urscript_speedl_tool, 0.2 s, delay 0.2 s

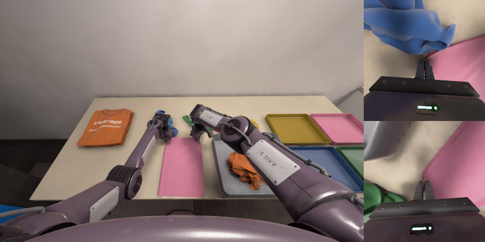R 96 747 460, -4 100 -4, -72 -5 -69, 6. L -110 747 456, 5 100 -2, 92 -5 -38, 2. Base. Head 0 50. Camera 761, -1 77 64, 100 1 0

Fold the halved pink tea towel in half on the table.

speedl(in_tool([0.000, 0.000, 0.000, 0.00, 0.00, 0.00]), a=5) # right
rq_move(254) # right
speedl(in_tool([-0.002, 0.003, 0.000, 0.00, 0.00, 0.00]), a=5) # left
rq_move(252) # left
set_base([0.000, 0.000, 0.00])
set_head([0.00, 0.00])
